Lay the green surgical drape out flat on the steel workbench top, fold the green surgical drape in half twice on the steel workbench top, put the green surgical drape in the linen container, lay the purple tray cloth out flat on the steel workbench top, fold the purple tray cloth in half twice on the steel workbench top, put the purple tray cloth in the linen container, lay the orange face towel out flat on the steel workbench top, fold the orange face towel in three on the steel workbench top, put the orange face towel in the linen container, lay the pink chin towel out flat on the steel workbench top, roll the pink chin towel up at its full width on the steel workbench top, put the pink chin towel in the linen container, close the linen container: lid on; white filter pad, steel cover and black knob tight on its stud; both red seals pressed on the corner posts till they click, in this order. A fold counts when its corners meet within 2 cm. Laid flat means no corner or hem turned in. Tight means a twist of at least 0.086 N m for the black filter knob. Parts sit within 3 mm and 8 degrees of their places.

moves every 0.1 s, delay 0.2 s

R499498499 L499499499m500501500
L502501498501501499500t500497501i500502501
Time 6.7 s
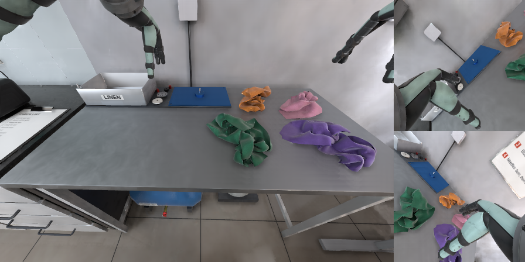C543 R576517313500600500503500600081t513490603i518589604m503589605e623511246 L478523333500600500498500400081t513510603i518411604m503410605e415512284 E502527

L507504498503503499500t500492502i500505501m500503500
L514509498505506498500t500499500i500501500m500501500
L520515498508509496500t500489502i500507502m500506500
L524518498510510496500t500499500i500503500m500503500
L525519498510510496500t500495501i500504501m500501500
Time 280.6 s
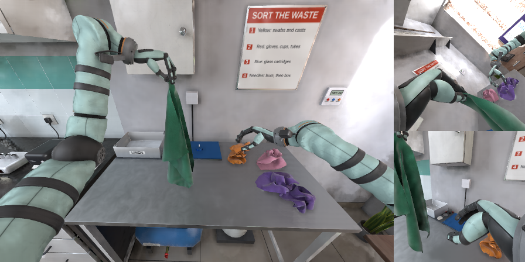C529 R545570353427569501483481597030t512518605i518560605m504560606e623570274 L481515358546588514416548474000t510464605i517461604m503457606e433548309 E502527

hold
hold
hold
hold
hold
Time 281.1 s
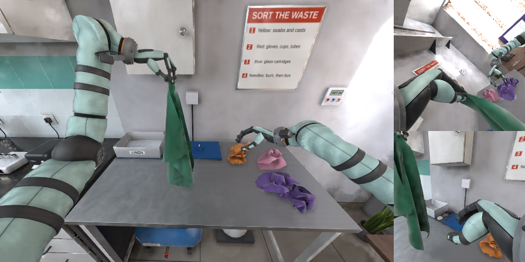C529 R545570353427569501483481597030t512518605i518560605m504560606e623570274 L481515358546588514416548474000t510464605i517461604m503457606e433548309 E502527

R489500499498501502500t500501500
R477503499496503504500t500502500i500498500m500498500
R464505499494505506500
R454508499491506508500t500503500i500497500m500497500
R451507499490507509500t500505499m500498499
R454506498491507509500t501509498i500495499m500497499
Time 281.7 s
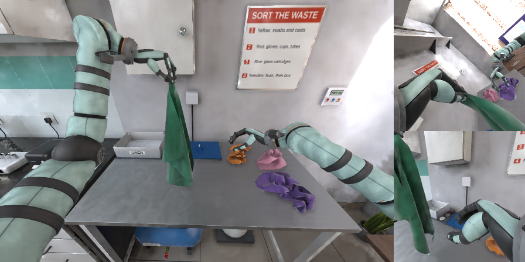C529 R533572353423563500490487599027t512520605i518559605m504559606e617573281 L481515358546588514416548474000t510464605i517461604m503457606e433548310 E502527

R459506497491507509500t500502500i500499500m500499500 L499498498
R463506497491508509500t500505499i500496499m500498500
R468504497491507508500t500498501i500499501
R472502498493506507500t500502500i500498500
R475502498496503504500t501508498i500494499m500496499
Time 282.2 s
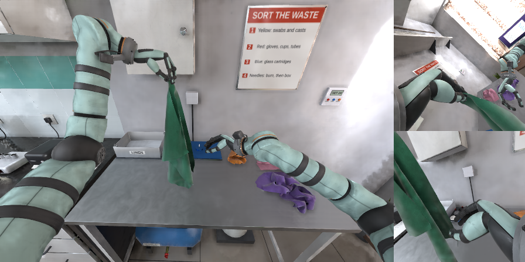C529 R511577352414551500502504600018t513525604i518556605m504556605e606579288 L481515358546588514416548474000t510464605i517461604m503457606e434548309 E502527

R477501497499501501500t500499500i500499500m500499500
R480500497i500501500
R482501497
R485501496
R488499496
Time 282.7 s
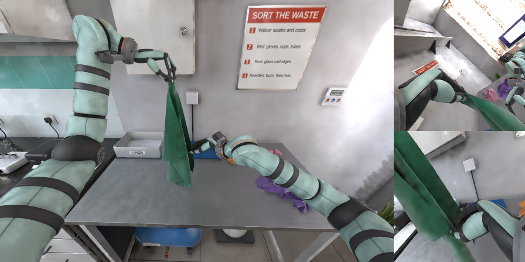C529 R497578351411545501507511599015t513526604i518553605m504554605e594583294 L481515358546588514416548474000t510464605i517461604m503457606e434548309 E502527

R493498497
R497499497
R499499498
hold
hold
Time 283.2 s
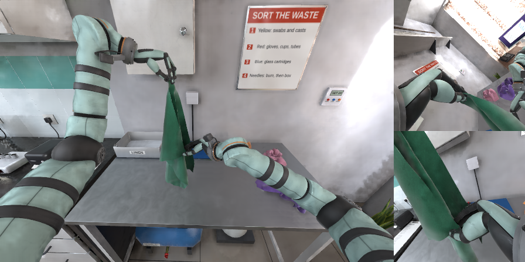C529 R492579350411545502507511599017t513525604i518554605m504554605e591584295 L481515358546588514416548474000t510464605i517461604m503457606e434548309 E502527

hold
hold
hold
hold
hold
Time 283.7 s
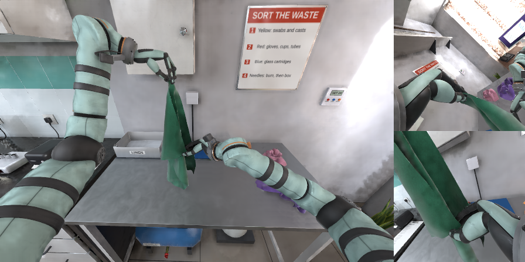C529 R492579350411545502507511599017t513525604i518554605m504554605e591584295 L481515358546588514416548474000t510464605i517461604m503457606e434548309 E502527

hold
hold
hold
hold
hold
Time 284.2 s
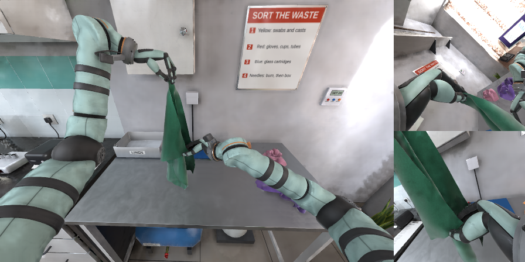C529 R492579350411545502507511599017t513525604i518554605m504554605e591584295 L481515358546588514416548474000t510464605i517461604m503457606e434548309 E502527

hold
hold
hold
hold
hold
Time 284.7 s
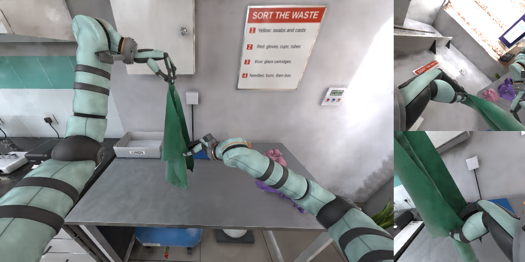C529 R492579350411545502507511599017t513525604i518554605m504554605e591584295 L481515358546588514416548474000t510464605i517461604m503457606e434548309 E502527

hold
hold
hold
hold
hold
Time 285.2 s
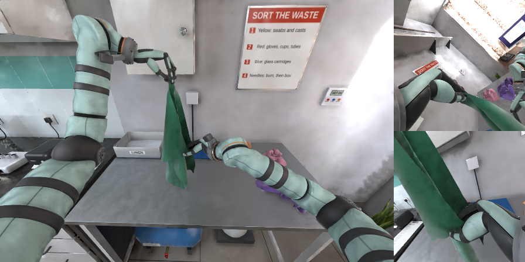C529 R492579350411545502507511599017t513525604i518554605m504554605e591584295 L481515358546588514416548474000t510464605i517461604m503457606e434548309 E502527

hold
hold
hold
hold
hold
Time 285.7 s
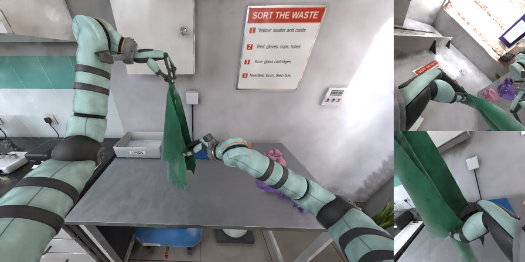C529 R492579350411545502507511599017t513525604i518554605m504554605e591584295 L481515358546588514416548474000t510464605i517461604m503457606e434548309 E502527

hold
hold
hold
hold
hold
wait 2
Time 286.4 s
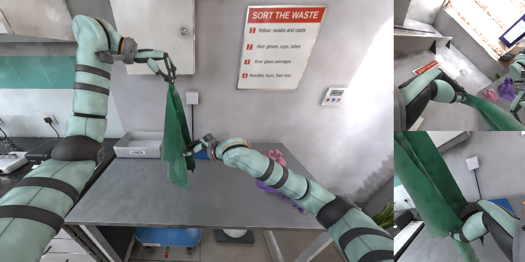C529 R492579350411545502507511599017t513525604i518554605m504554605e591584295 L481515358546588514416548474000t510464605i517461604m503457606e434548309 E502527

hold
hold
hold
hold
hold
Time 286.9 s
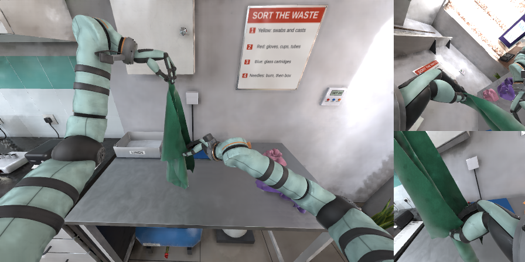C529 R492579350411545502507511599017t513525604i518554605m504554605e591584295 L481515358546588514416548474000t510464605i517461604m503457606e434548309 E502527

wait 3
R497497498
R495497498t500504499i500498499m500499499
R496497499t500501500i500499500m500498500
Rt500504500i500497500m500496500
Ri500498501
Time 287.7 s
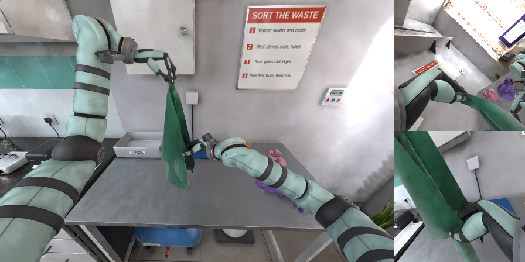C529 R491578350411545502507511599016t513525604i518554605m504554605e590584296 L481515358546588514416548474000t510464605i517461604m503457606e434548309 E502527

Ri500497500m500496500
Rt500503500i500496500m500496500
R500499498t500503500i500495500m500496500
Rm500496500
Rt500503500i500495500m500496500
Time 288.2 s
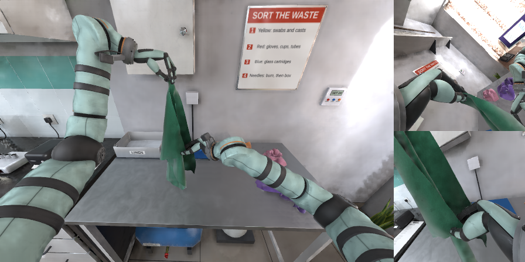C529 R490578350411545502507511599006t513530604i518549605m504548605e589584296 L481515358546588514416548474000t510464605i517461604m503457606e434548309 E502527

Rt500503500i500495500m500496500
Rt500503500i500495499m500495500
Rt500504500i500494499m500495500
Rt500506500i500494498m500494500
Rt500507498i499495498m500497498
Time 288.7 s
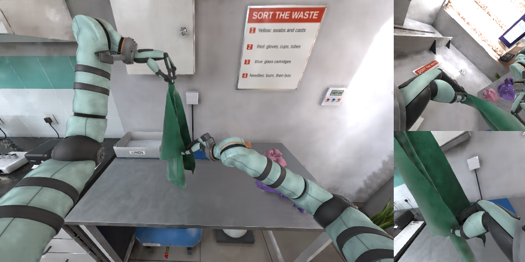C529 R490578350411545502507511599000t513531605i518544606m504543606e589584296 L481515358546588514416548474000t510464605i517461604m503457606e434548309 E502527

Rt501515495i498489496m500494497
Rt502523491i498485494m501492495
hold
hold
hold
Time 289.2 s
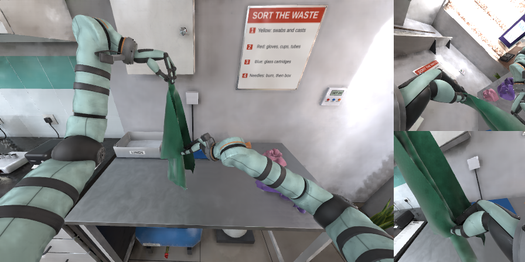C529 R490578350411545502507511599000t512530606i517542606m503541606e589584296 L481515358546588514416548474000t510464605i517461604m503457606e434548309 E502527

hold
hold
hold
hold
hold
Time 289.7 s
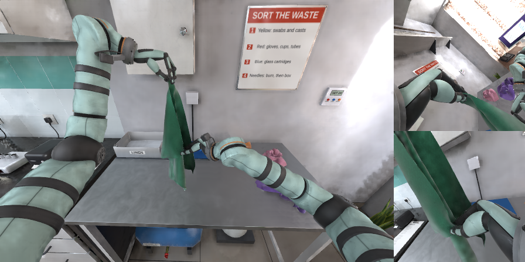C529 R490578350411545502507511599000t512530606i516542605m504542606e589584296 L481515358546588514416548474000t510464605i517461604m503457606e434548309 E502527

hold
R504494499501499498500 L498499498500498500500
R509489500503498495500 L496500498500497500500
R514484500505496492500 L493501498500495500500e498507500
R519479501507495490500 L491502498500492500500
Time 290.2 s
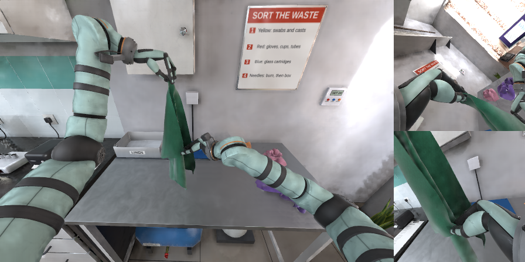C529 R491577350411546501507510599000t512530606i516542605m504542606e590583296 L481515358546588514416548473000t510464605i517461604m503457606e433548309 E502527

R520476501508495489500 L490502498500491500500
R520476501508495488500 L490502498500492500500
R519477501507495488500 L490503497500492500500
R518478501507494488500 L490504498500492501500
R517478501508494488500 L491504498500492500500
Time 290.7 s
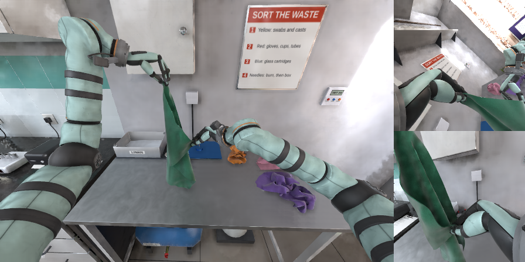C529 R501567351422562501499497600000t513530606i516542605m504542606e597569297 L476516358543588521421548462000t510464605i517461604m503457606e430553309 E502527

R515478501508495488500 L491504498500492500500
R514479502508495488500 L491504498500492500500
R513479502508495488500 L491505498500491500500
R513479501509496489500 L492505499500492501500
R512479501510498489500 L492506499500493501500
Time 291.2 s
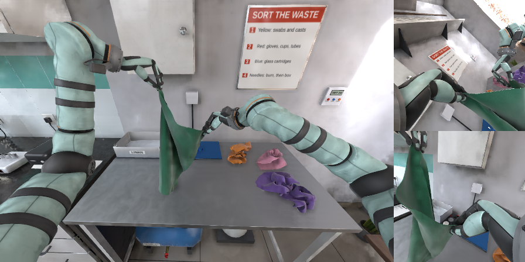C529 R511556353437578504486483598000t513530606i516542605m504541606e602557297 L471519358539588527428548450000t510464605i517461604m503457606e424558307 E502527

R512480501511498489500 L493506498500493500500e498511498
R511480501511498490500 L493506498500493500500
R511480501511498490500 L493507498500493500500
R510480501511498489500 L492508498500493500500
R509480501511498490500 L493508499500493500500
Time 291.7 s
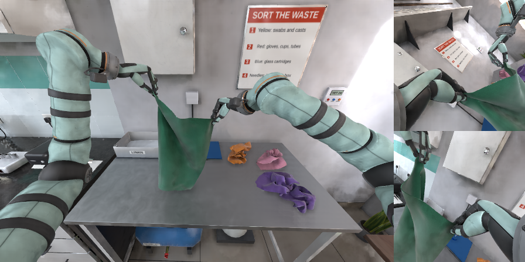C529 R519544355456588519475467591000t513530606i516542605m504541606e603547295 L466524358534588533437548439000t510464605i517461604m503457606e421564306 E502527

R508481501511499490500 L493508499500493500500
R508482501510499490500 L494508498500493500500
R507483501510498490500 L495509498500493500500
R504486501508498492500 L496507499500495500500
R502490501506499495500 L497504499500497501500
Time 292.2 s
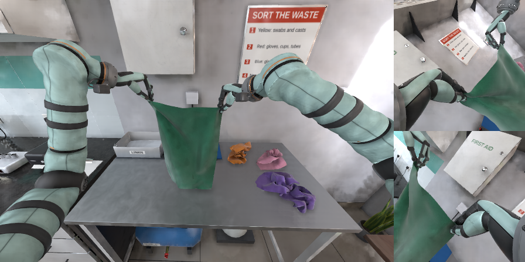C529 R524534357472589536465456582000t513530606i516542605m504541606e604541294 L462530358529588538446548431000t510464605i517461604m503457606e417569303 E502527

hold
R501498499501500499500
hold
R500498498
hold
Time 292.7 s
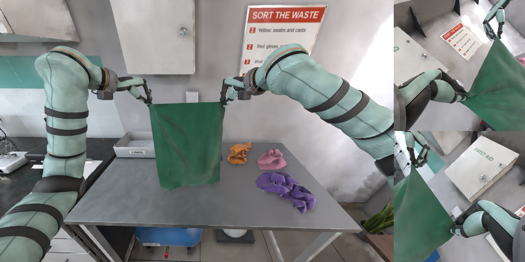C529 R525531358478588542460452578000t513530606i516542605m504541606e603540294 L461532358527588539449548429000t510464605i517461604m503457606e417570303 E502527

hold
hold
hold
L501499498
hold
